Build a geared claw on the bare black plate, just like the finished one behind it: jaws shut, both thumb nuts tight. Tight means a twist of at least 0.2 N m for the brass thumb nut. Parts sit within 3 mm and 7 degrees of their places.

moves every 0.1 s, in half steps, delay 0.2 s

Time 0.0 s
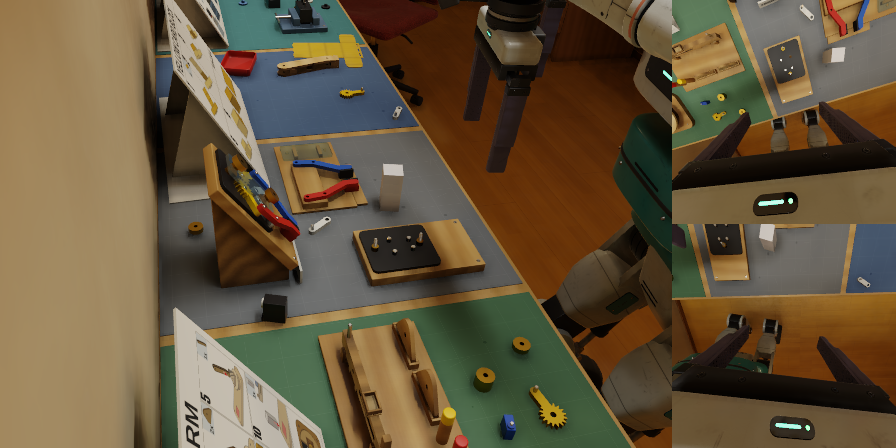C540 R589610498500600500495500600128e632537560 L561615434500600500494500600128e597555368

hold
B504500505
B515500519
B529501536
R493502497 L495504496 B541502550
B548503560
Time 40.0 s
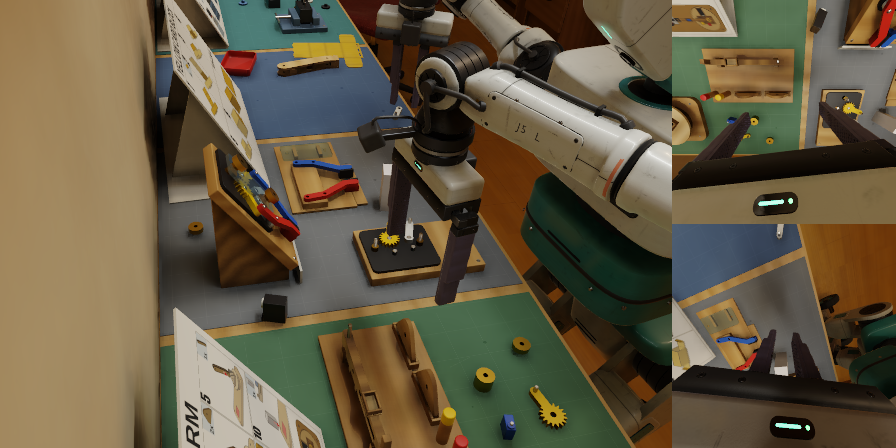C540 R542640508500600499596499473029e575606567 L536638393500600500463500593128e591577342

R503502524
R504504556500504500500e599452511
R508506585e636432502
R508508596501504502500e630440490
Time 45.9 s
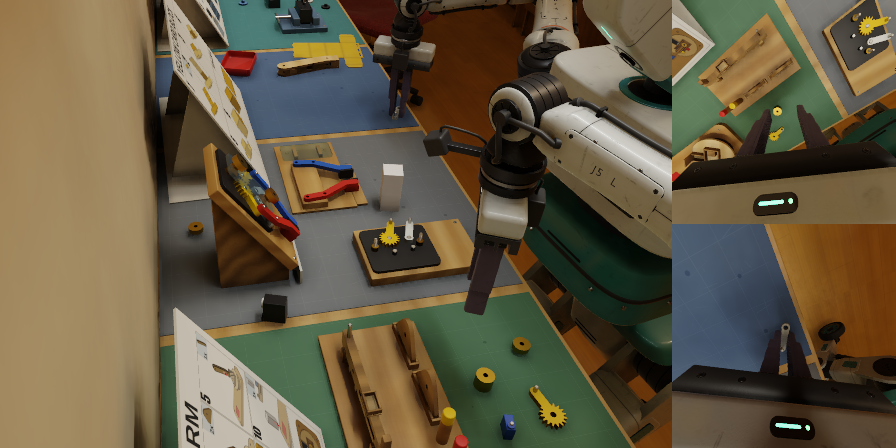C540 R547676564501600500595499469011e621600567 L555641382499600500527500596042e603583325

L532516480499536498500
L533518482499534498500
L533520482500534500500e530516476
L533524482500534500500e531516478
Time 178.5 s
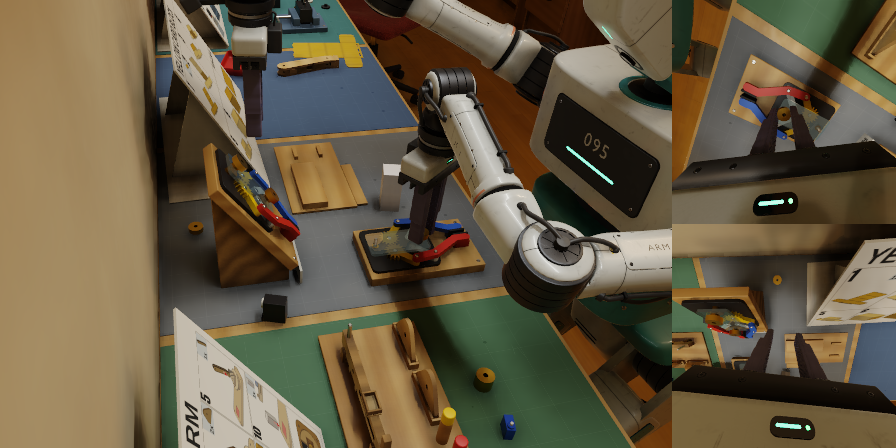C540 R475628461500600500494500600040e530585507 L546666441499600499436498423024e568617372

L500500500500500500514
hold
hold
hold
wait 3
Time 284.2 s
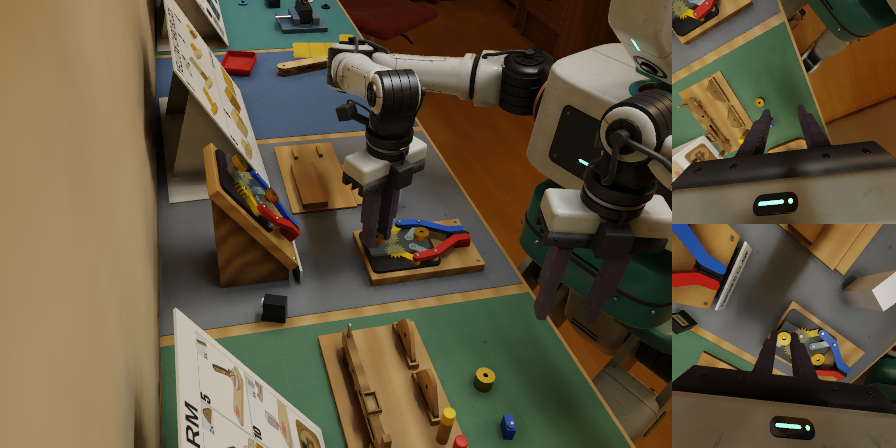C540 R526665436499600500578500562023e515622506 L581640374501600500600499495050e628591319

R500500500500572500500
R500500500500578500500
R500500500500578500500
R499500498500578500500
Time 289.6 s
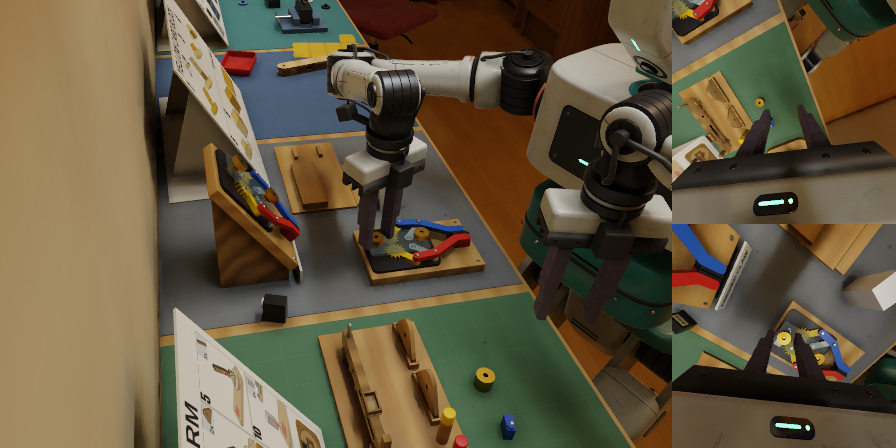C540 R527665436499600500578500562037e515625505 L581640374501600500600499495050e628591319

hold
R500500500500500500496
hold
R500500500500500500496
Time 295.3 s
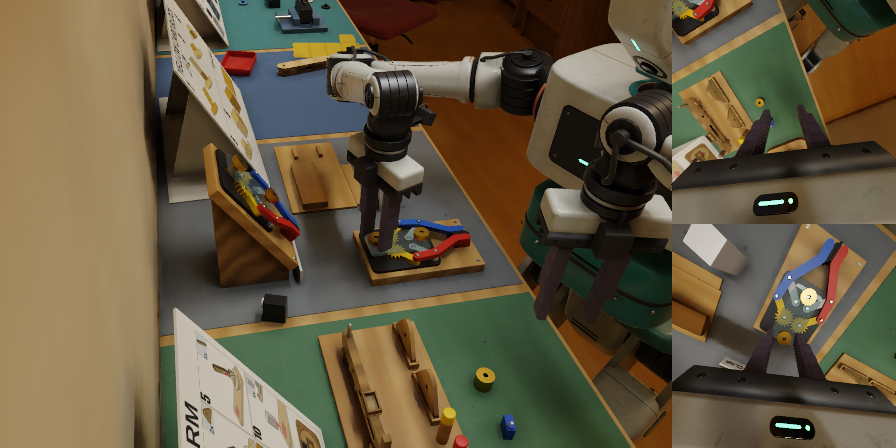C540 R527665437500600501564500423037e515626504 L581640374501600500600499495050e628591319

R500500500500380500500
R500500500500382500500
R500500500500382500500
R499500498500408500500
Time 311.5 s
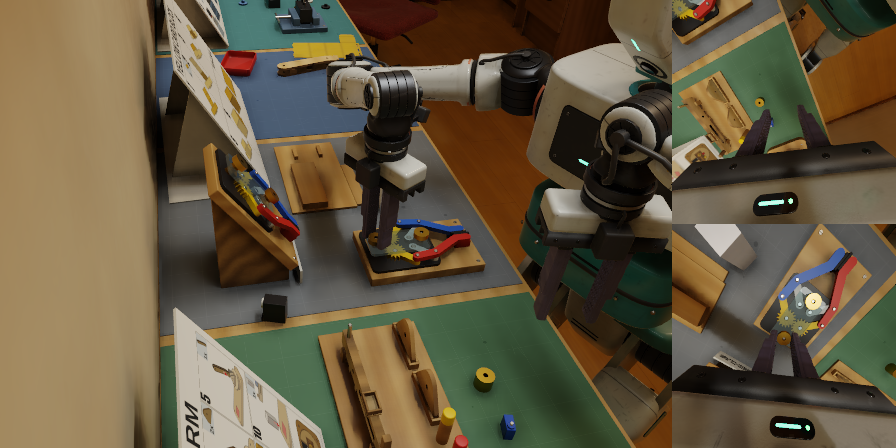C540 R527665437501600501564500423025e515629503 L581640374501600500600499495050e628591319

R498500501500520500500
R500500500500522500500
R500500500501522502506
R499500498501522502500
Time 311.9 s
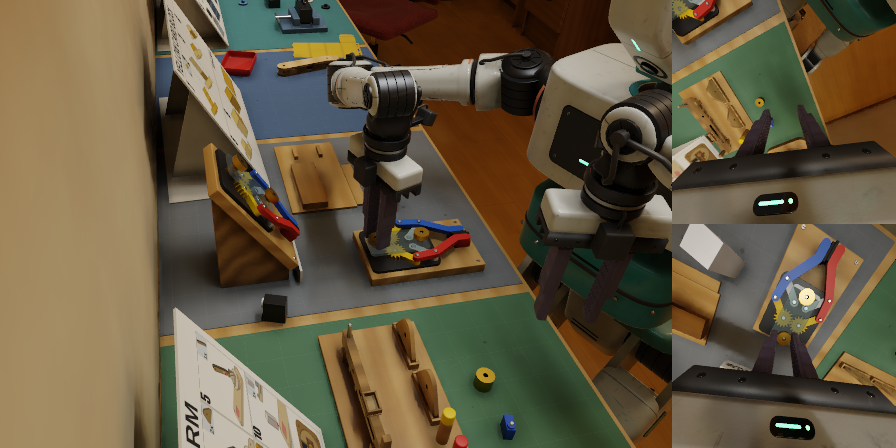C540 R527665437502600500551499414024e515629504 L581640374501600500600499495050e628591319

R499500498500522500500
R500500500500516500500
R500500500500512500500
R500500500500508500500
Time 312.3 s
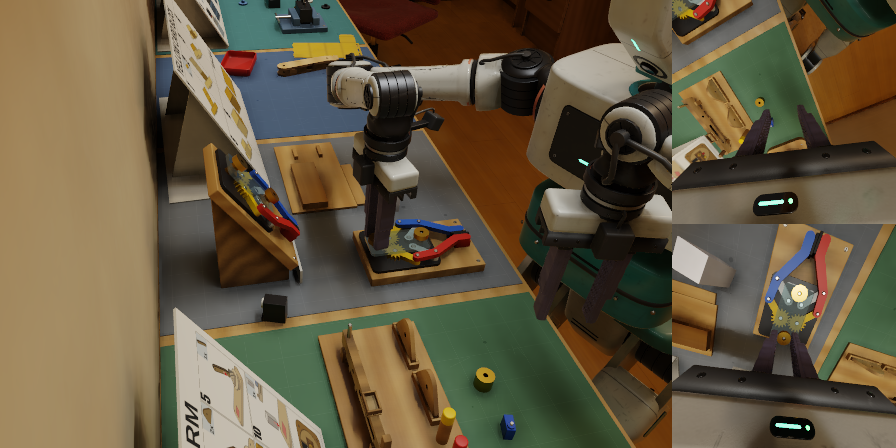C540 R527665437501600501537500407024e515628503 L581640374501600500600499495050e628591319

R500500500500508500500
R500500500500498500500
hold
hold
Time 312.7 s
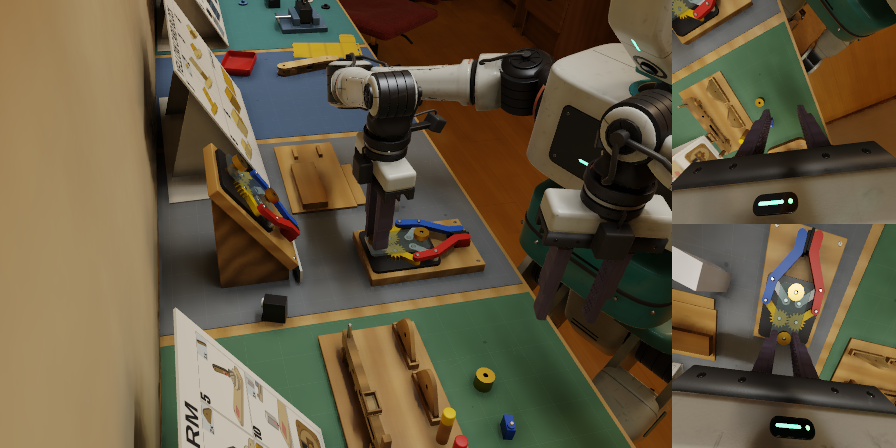C540 R527665437501600500531500405024e515628504 L581640374501600500600499495050e628591319

hold
hold
R500500500500500500514
R500500500500500500513
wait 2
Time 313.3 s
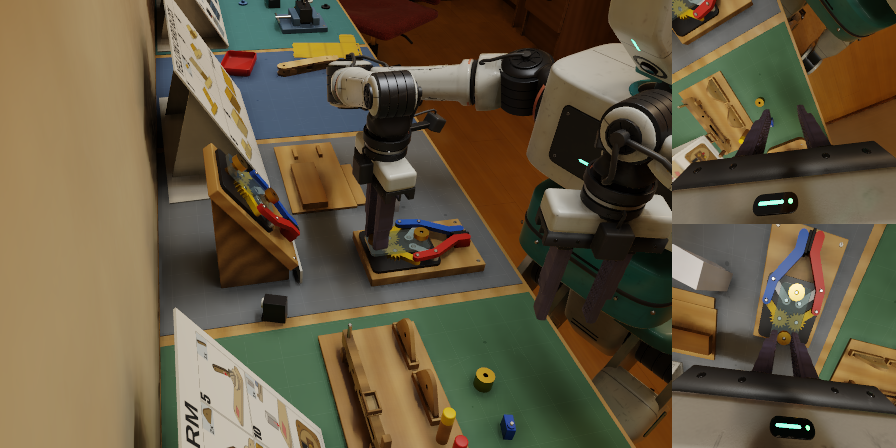C540 R527665437501600500532500405024e515628504 L581640374501600500600499495050e628591319

hold
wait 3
R500500500500474500500
R500500500500424500500
R500500500500418500500
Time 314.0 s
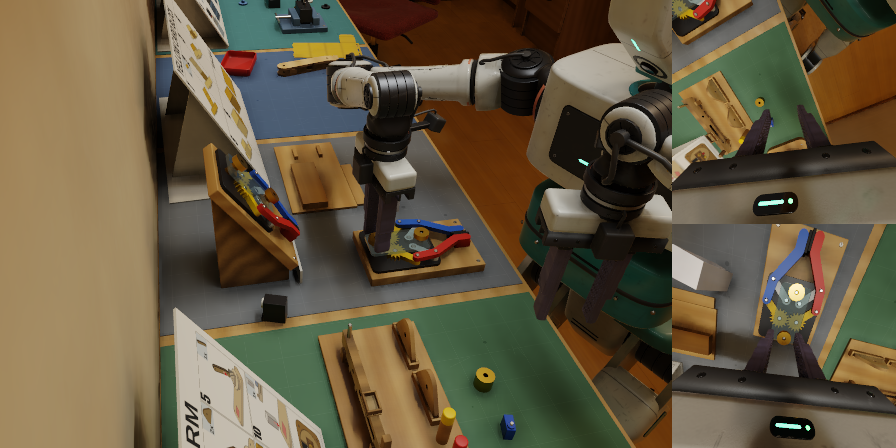C540 R527665437501600500532500405037e515628504 L581640374501600500600499495050e628591319

R500500500500458500500
R498500501500490500500
hold
R500500500500500500500
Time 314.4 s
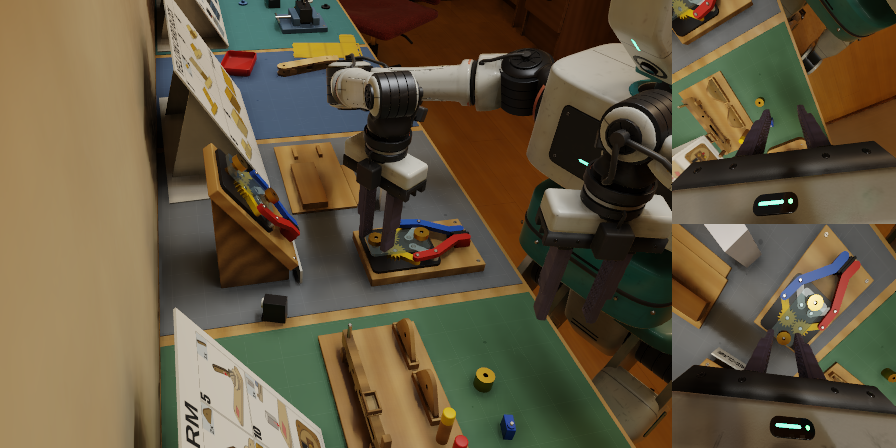C540 R527665437501600501570500429037e515629503 L581640374501600500600499495050e628591319

hold
hold
R500500500500500500463
hold
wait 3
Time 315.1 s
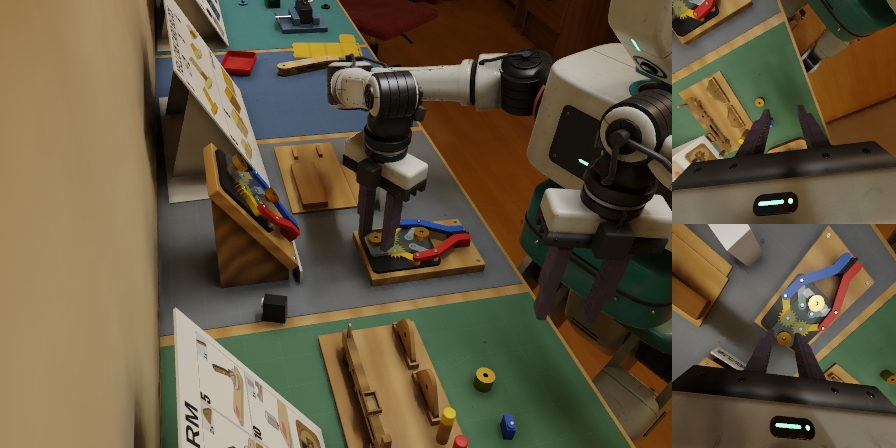C540 R527665437501600501571500429037e515629503 L581640374501600500600499495050e628591319

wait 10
R500500500500506500500
R500500500500514500500
R500500500500520500500
R500500500500520500500
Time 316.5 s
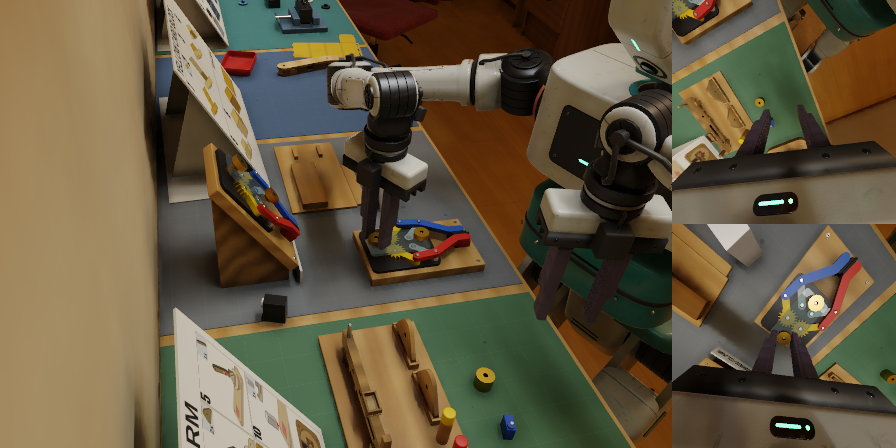C540 R527665437501600501570500429024e515629503 L581640374501600500600499495050e628591319

R500500500500514500500
R500500500500510500500
R500500500500508500500
R500500500500508500500
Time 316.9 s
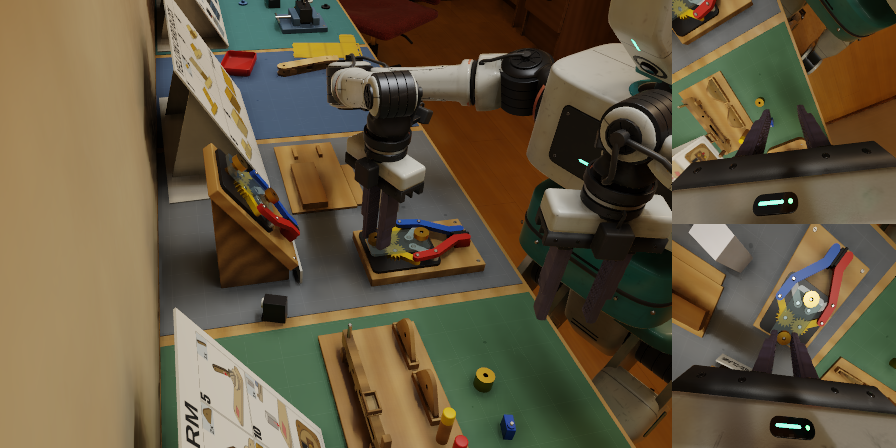C540 R527665437501600501560500420024e515629503 L581640374501600500600499495050e628591319

R500500500500514500500
R500500500500518500500
R500500500500520500500
R500500500500520500500
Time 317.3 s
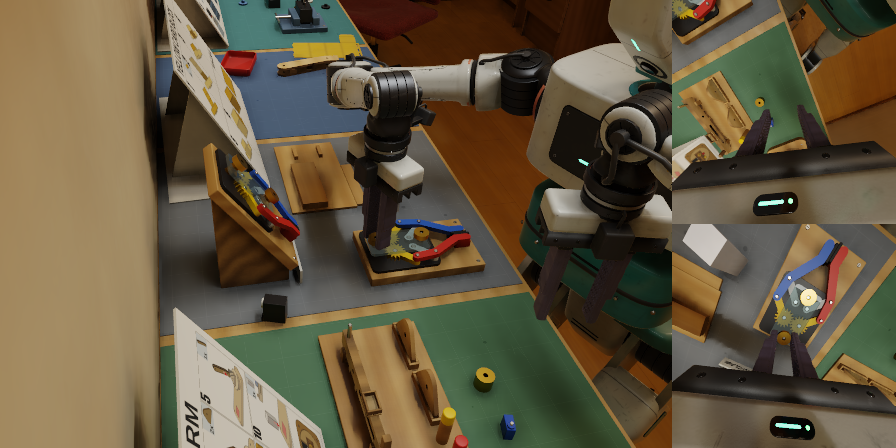C540 R527665437501600501554500416024e515629503 L581640374501600500600499495050e628591319

R500500500500522500500
R500500500500522500500
R500500500500518500500
R500500500500496500500
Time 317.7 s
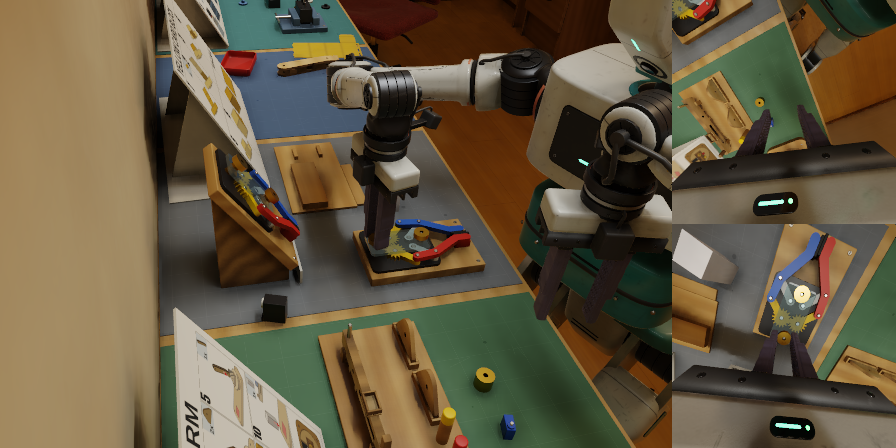C540 R527665437501600500541500409023e515629504 L581640374501600500600499495050e628591319

hold
hold
hold
hold
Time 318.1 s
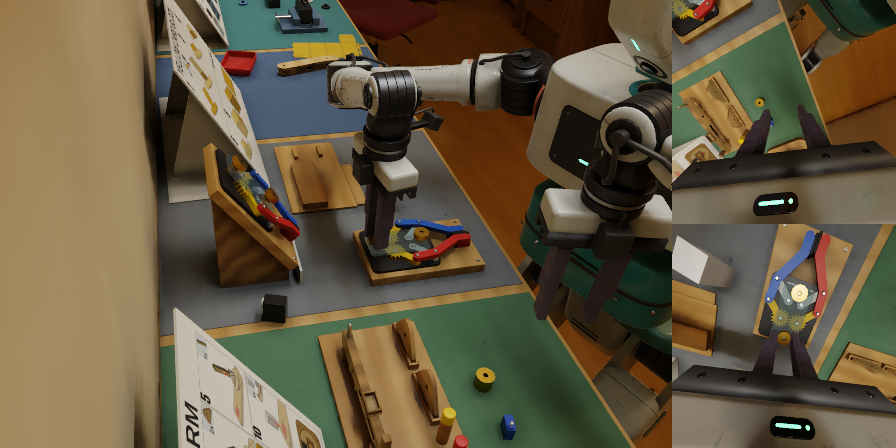C540 R527665437501600500538500408023e515629504 L581640374501600500600499495050e628591319

R500500500500498500515
R500500500500498500514
hold
hold
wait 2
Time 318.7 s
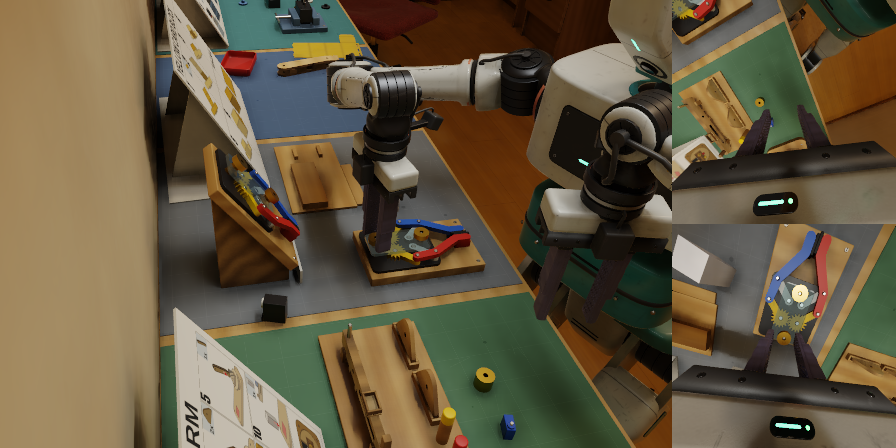C540 R527665437501600500539500408037e515629504 L581640374501600500600499495050e628591319

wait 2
R498482501500496500500e497482499
R498464504500490500500e495464503
R501448513498480501500e498450515
R503438524498472501540e502440522
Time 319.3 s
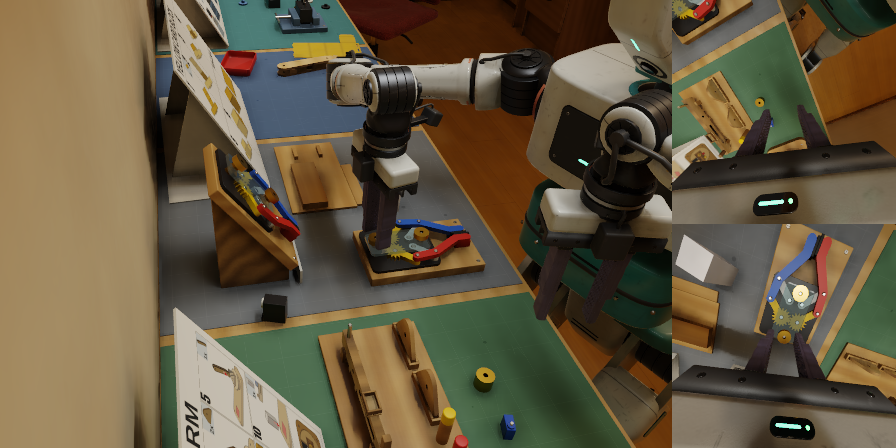C540 R527663437501600500541500409037e515627504 L581640374501600500600499495050e628591319

R505440530500468500540e505442530
R505452535500468500540e511450533 Le500500500
R506462536500466500540e514462538
R507466538500466500530e517466539
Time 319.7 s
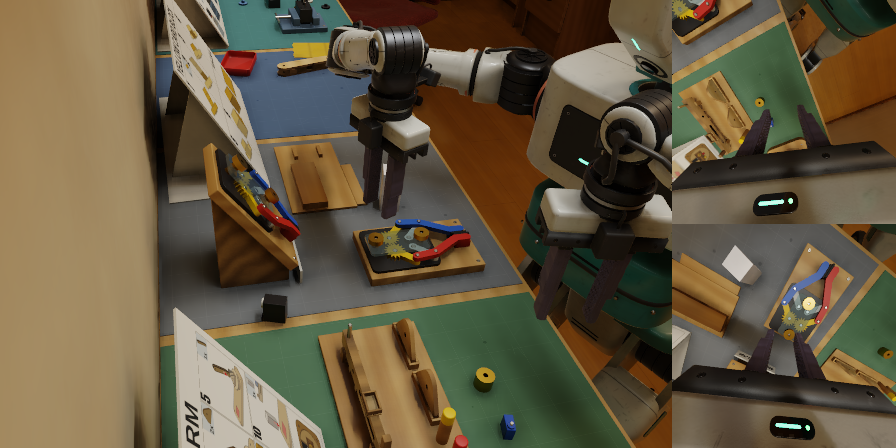C540 R528650442500600500560500420039e515615508 L581640374501600500600499495050e628591319

R507468538502466499500e517472534
R507472538502466499500e517480534
R507476538500466500500e519484535
R507476538500466500500e521486537
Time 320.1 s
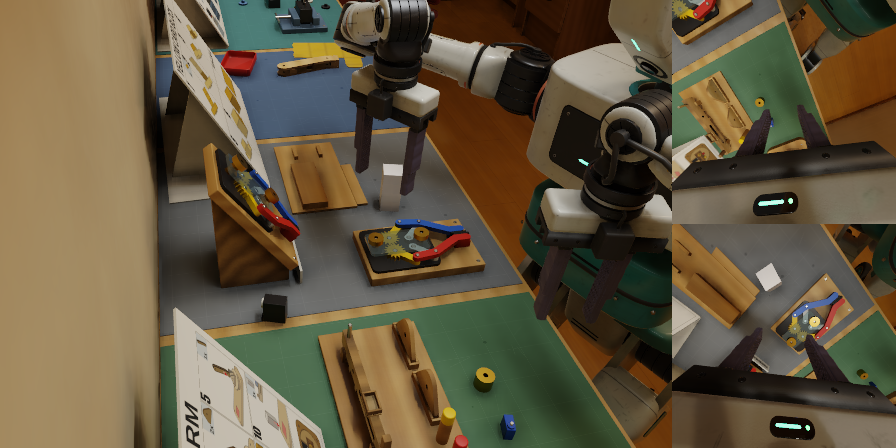C540 R529643450500600500578500438079e519608517 L581640374501600500600499495050e628591319

R508478540502466499500e521490537
R507480538502466499500e521490534
R507486531500474500500e520492528
R505492523500482500500e514496519
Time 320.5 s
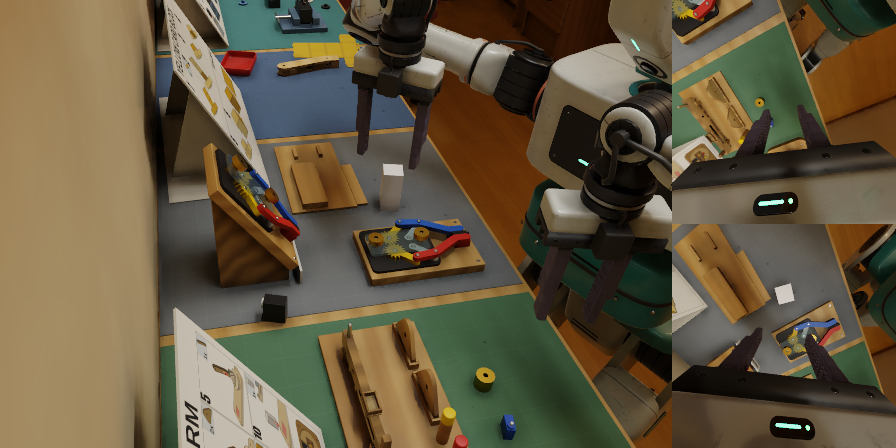C540 R531638459500600500592499461079e523605524 L581640374501600500600499495050e628591319

Re506500510
hold
R500500500
hold
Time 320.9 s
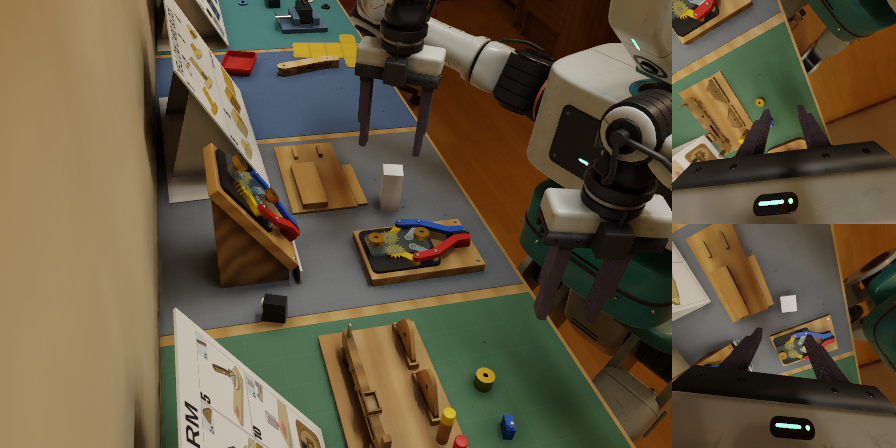C540 R531636463500600500596500471079e527604529 L581640374501600500600499495050e628591319

hold
hold
hold
hold
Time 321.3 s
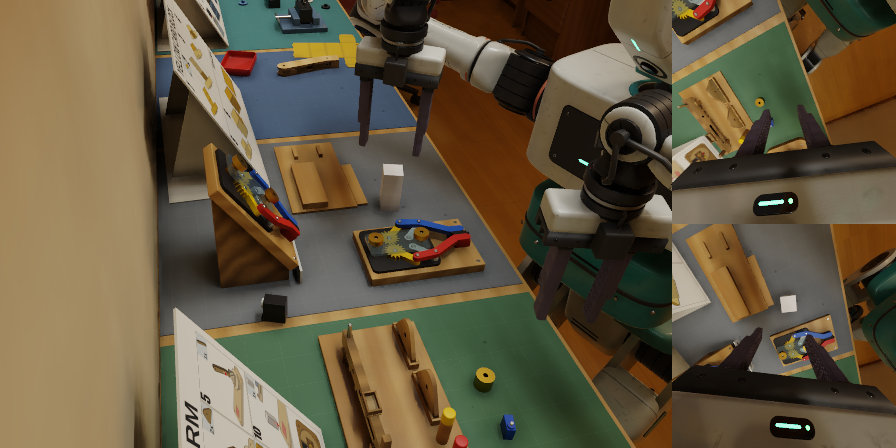C540 R531636463500600500596500471079e527604529 L581640374501600500600499495050e628591319

hold
hold
hold
hold
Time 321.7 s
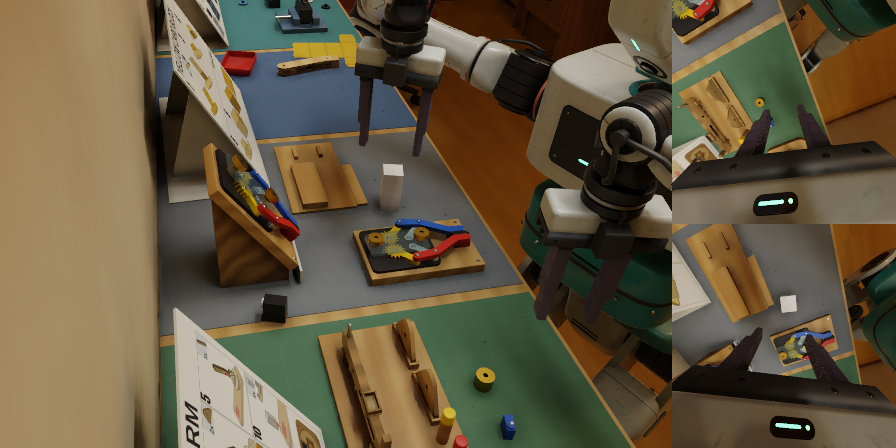C540 R531636463500600500596500471079e527604529 L581640374501600500600499495050e628591319

done
